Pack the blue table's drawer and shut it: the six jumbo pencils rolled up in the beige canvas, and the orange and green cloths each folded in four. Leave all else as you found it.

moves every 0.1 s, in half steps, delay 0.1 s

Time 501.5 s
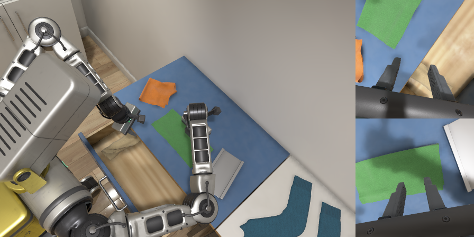C558 R543713366515598514568500426033e536677288 L485722374538591514450533420050e416630400

R499514514499500501500 L511496498514530509500
R501516513 L510496496515530508500
R501514513499500501500 L512496495515530508500
R501512513 L512498495514532509500
R501514516499500501500 L513498496514532509500
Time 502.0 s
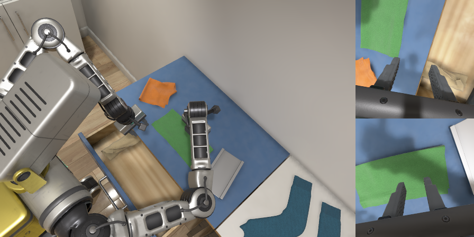C558 R543717369514598512568500426033e535678292 L488721373535592515427537443053e421628396

R501514516499500501500 L513496496515530508500
R501514513499500501500 L512496495515530508500
R501512513500500503500 L513498494515530508503
R501514513 L513498496512530508500e515494484
R499510511499500501500 L510498496510524508500
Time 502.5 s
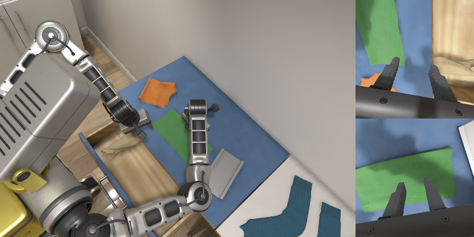C558 R543721373512599511567500426033e533679296 L491720371532593518411536473056e425626392

R500504506
hold
hold
hold
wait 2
R500506506 L504500499506514503500
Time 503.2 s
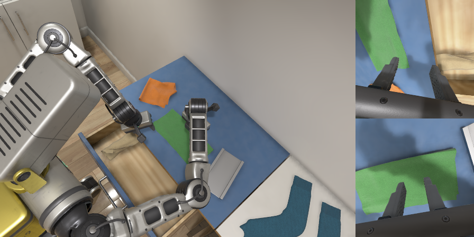C558 R543722374511599510568500426033e532679297 L492720371532593519408535481056e426626392

R499512511499500501500 L511498498511528506500
R499516514 L516498496512530508500
R501514516499500501500 L514498495514530509500
R502514514 L514500495514532509500
R501512513499500501503 L516500496511532509500
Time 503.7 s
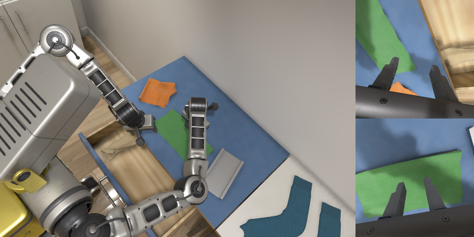C558 R543725377510599509567500426033e531679301 L495720370531593521405530505056e429627390

R501514513 L516500496511532509500
R501514516499500501500 L516498496512532508500
R499514514 L516498496512532508500
R499512514500500503500 L516500496511530509500
R501514513 L516500496512530510500
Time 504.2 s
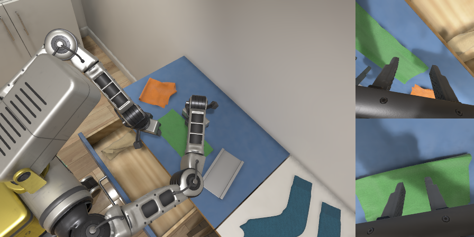C558 R543729381509599508567500426036e527680306 L500720369529593522410519540056e433628387

R501512516499500501500 L516500496512532510500
R501514513 L516500496512532508500e512500486
R499514514499500501500 L516500496512530508500
R501514513 L517498498511530509500
R502512514499500501500 L514498498511530509500
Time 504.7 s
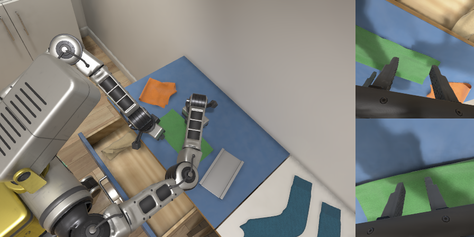C558 R543733385507600506567500426036e523679312 L504720368528593525425505566056e436630384

R501520510 L509500498507518505500
R500526503
R500528500
R500522500
R500518500
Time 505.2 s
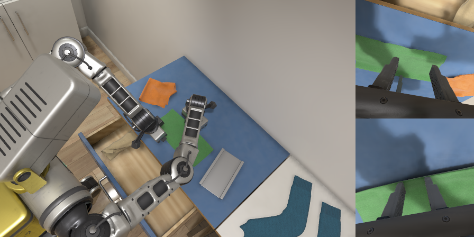C558 R544738387506600506567500426036e520681314 L506719368528593525433500574056e437630383

R500514500
R500510500
R500506500
R500504500
hold
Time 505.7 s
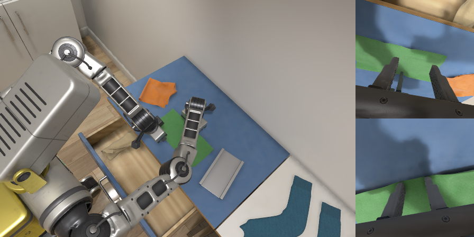C558 R544741387506600506567500426036e519682315 L506719368528593525433500574056e437630383

hold
R500506500500500500494
hold
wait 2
R499504499500502500496
hold
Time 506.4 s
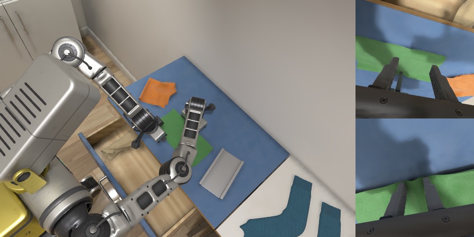C558 R544741387506600506567500426026e520682314 L506719368528593525433500574056e437630383

R501506499500500500500
hold
R500506500500500500495
L501500501
hold
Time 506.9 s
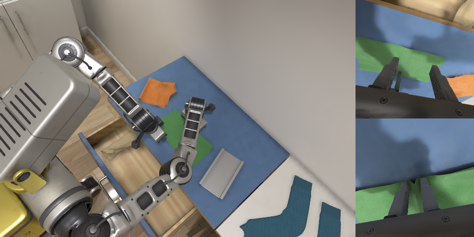C558 R544741387507600506567500426021e520682314 L506719368528593525433500574056e437630383

hold
R500506497499500501496
hold
R500506500500500500500
hold
R500506500500500500495
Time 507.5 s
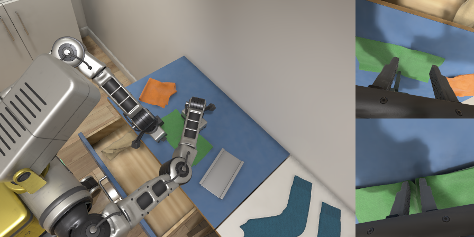C558 R544741387507600506567500426017e520682314 L506719368528593525433500574056e437630383

hold
hold
hold
R499506499500500500496
hold
hold
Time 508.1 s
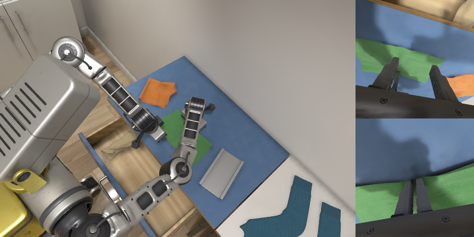C558 R544741387507600506567500426007e520682314 L506719368528593525433500574056e437630383

hold
R501506499500500500497
hold
R501506499499500501505
hold
R501506499500502500495
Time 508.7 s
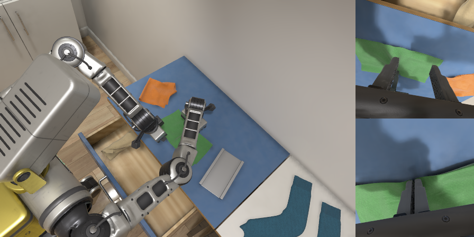C558 R544741387506600506567500426005e519682315 L506719368528593525433500574056e437630383

hold
R500504500500500500500
hold
hold
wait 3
R499498499501500499500
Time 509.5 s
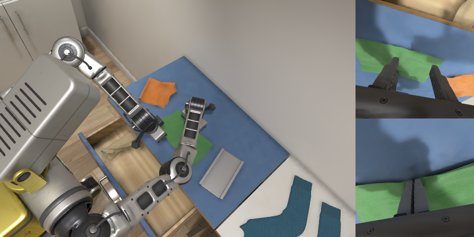C558 R544741387506600506567500426002e520682314 L506719368528593525433500574056e437630383

R499492499503500497500
R501484499503500494500
R499478499506500492500
R499474499509500492500
R497476497509500492500
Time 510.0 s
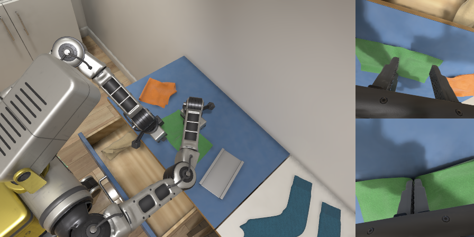C558 R543737386512599511567500426002e524682309 L506719368528593525433500574056e437630383

R496476496508500490500
R496476496509500489500
R496476496509500489500
R495476494509500489500
R492476494510500491500
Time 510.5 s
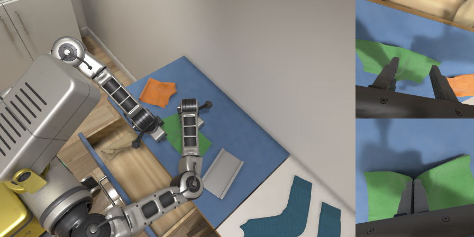C558 R542730385522595520567500426002e529682302 L506719368528593525433500574056e437630383

R493480493510500491500
R496486496507500493500
R496492498504500496500
R497496500
hold
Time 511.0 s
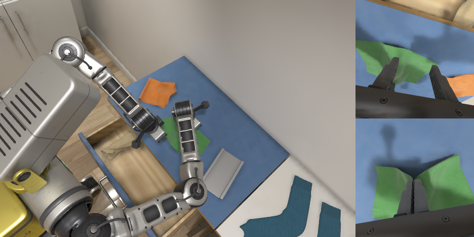C558 R541726384528593526567500426002e531682298 L506719368528593525433500574056e437630383

hold
hold
R500498500 L507506496503500497505
R499496499 L516510494506500495517
R499496499501500499500 L526518490508500490500
R499494499502500496500 L535522487512502486512e528520477
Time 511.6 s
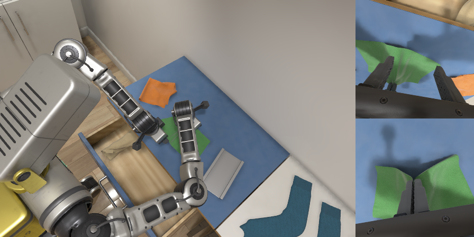C558 R541726384528593526567500426002e531682298 L509721367530591528433500574073e440632380

R497494497502500496500 L537524488513500485500e530536483
R497494497503500497500 L537524490512500486500e526542490
R497494497 L530524497508500490500e518544499
R499494499501500499500 L521522502504500496500e509546510
R499494499503500497500 L518520508e504546516
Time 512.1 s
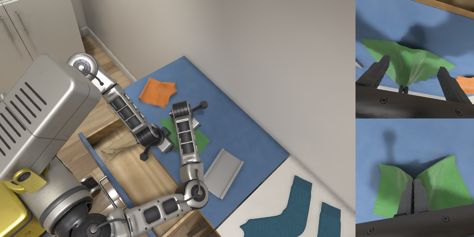C558 R540724383530591527567500426002e532682297 L518728365540584536433500574085e446643379

R499494499503500497500 L516520512e504544513
R497494497503500497500 L515520513e502534509
R496492498 L515522513e501532507
R496494498500500497500 L515522513e500536508
R497494500503500497500 L515522513e500532506
